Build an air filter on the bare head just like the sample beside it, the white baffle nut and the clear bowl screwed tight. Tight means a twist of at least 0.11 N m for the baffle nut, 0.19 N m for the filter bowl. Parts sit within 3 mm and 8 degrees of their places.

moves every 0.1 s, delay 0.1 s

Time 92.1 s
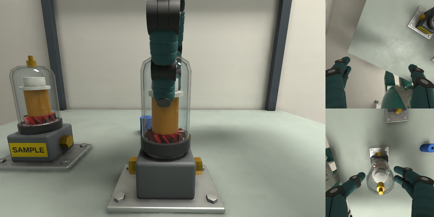C512 R504503294500600501495499600063t500459645i512539646m488539646e571453324 L425497265500600500592500540126t500575645i512426647m488426647e374444210 E476512

R500500500500454500500
R500500500500464500500
R500500500500479500500
R500500500
hold
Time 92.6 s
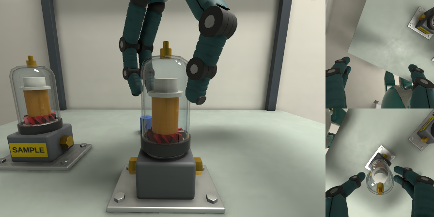C512 R504503294499600500436500577063t500459645i512539646m488539646e570457325 L425497265500600500592500540126t500575645i512426647m488426647e374444210 E476512

hold
Rt500505500i500495500m500495500
hold
Rt500505500i500495500m500495500
Rt500505500i500495500m500495500
Rt500505500i500495500m500495500
Rt500505500i500495500m500495500
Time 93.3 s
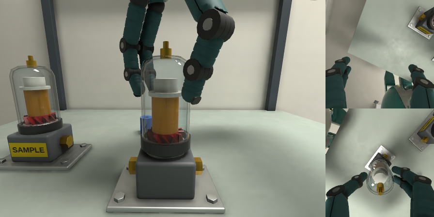C512 R504503294500600500437500577054t500464645i512535646m488535646e570457325 L425497265500600500592500540126t500575645i512426647m488426647e374444210 E476512

Rt500499500i500495500m500501500
Rt500504500i500497500m500497500
Rt500514497i500491498m500489498
Rt500523494i500485496m500482496
R500500500500501500500t500524492i500482495m500481495
R500500500500503500500t500525492i500481495m500479495
R500500500500508500500
R500500500500515500500
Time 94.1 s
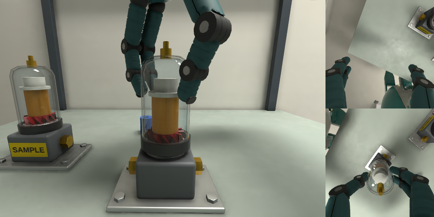C512 R504504293500600500439500579045t500469645i512530646m488532646e570457325 L425497265500600500592500540126t500575645i512426647m488426647e374444210 E476512

R500500501500527500500e502492498
R500500501500540500500
R500500501500549500500
R501500501499552500500
R501500501499553500500e503490497
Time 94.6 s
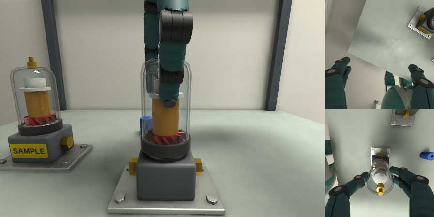C512 R504504294500600500500500600045t500468645i512530646m488532646e570454324 L425497265500600500592500540126t500575645i512426647m488426647e374444210 E476512

R501500501500553500500
R502500501500552500500
R502500501500552500500
R502500501499553500500e504491498
R502500501499553500500
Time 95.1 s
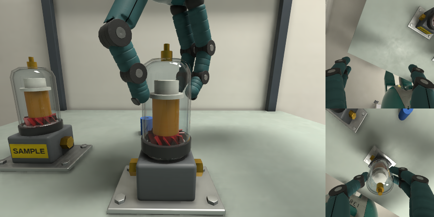C512 R504504294500600500583500556045t500468645i512530646m488532646e572450323 L425497265500600500592500540126t500575645i512426647m488426647e374444210 E476512

R503500500500552500500e504489496
R503500500500552500500
R503500500500553500500
R503500499500553500500
R502500499500552500500e503491497
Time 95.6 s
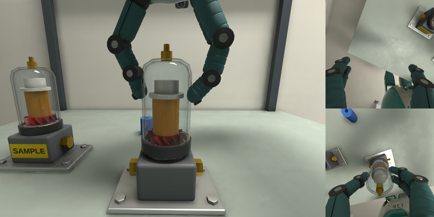C512 R504504294500600500593500463045t500468645i512529646m488531646e573446322 L425497265500600500592500540126t500575645i512426647m488426647e374444210 E476512

R502500499500552500500
R502500499500553500500
R502500499500553501500e504491496
R502500499500552501500
R501500499500552500500
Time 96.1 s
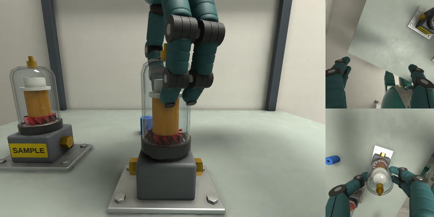C512 R504504294499600500523500403045t500468645i512529646m488531646e574441320 L425497265500600500592500540126t500575645i512426647m488426647e374444210 E476512

R501500499500552500500e500490496
R501500499500552500500
R501500499500547500500
R501500499500537500500
R501500499500523500500
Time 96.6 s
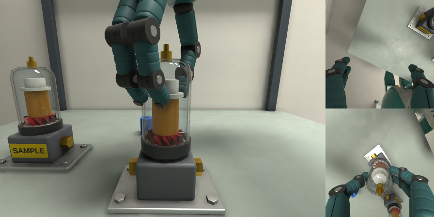C512 R504504293500600500437500422045t500468645i512529646m488532647e574437318 L425497265500600500592500540126t500575645i512426647m488426647e374444210 E476512

R501500500500510500500
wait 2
Rt500519495i500487497m500485497
Rt500507499i500495499m500495499
R501500500500497500500t500499500i500501500m500501500
R501500499500493500500t500498500i500502500m500502500e499499499
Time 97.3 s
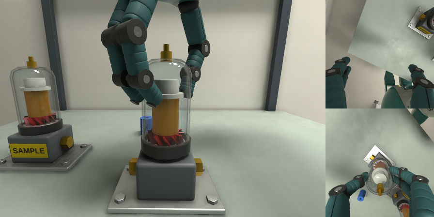C512 R504504293499600500427500432046t500468645i512530646m488532647e574436318 L425497265500600500592500540126t500575645i512426647m488426647e374444210 E476512

R500500499500483499500t500497500i500502500m500503500
R500500500500472500500t500496500i500503500m500503500
R499500501500459500500t500492500i500508500m500506500
R500500501501449500500t500492500e500507503
R499500500500445500500t500496500m500503500
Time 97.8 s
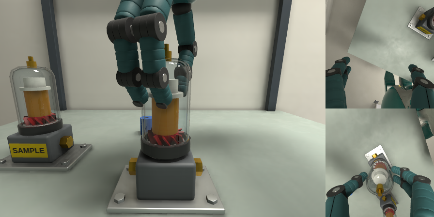C512 R504504293500600500460500408057t500462645i512535646m488537647e574438319 L425497265500600500592500540126t500575645i512426647m488426647e374444210 E476512

R500500499500444500500
R500500500500444500500t500501500e499508503
R500500500501444500500
R500500500501444500500
R499501500500444500500e498506502
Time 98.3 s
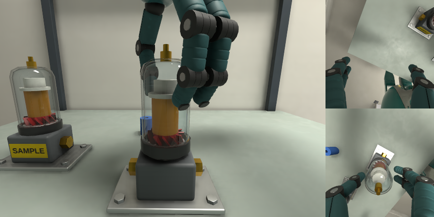C512 R504504293500600500558500418064t500458645i512540646m488540647e573442320 L425497265500600500592500540126t500575645i512426647m488426647e374444210 E476512

R499500500500444500500
R500500500501444500500
R500500500501444500500
R500500500500444499500
R500500500500444500500e498508503
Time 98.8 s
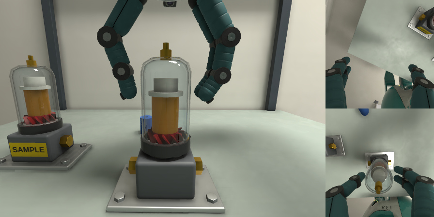C512 R504504294500600500600500508064t500458645i512540646m488540647e573447322 L425497265500600500592500540126t500575645i512426647m488426647e374444210 E476512

R500500500500444500500
R500500500500444500500
R500501500500444500500e498508502
R500500500501444500500
R500500500501444500500
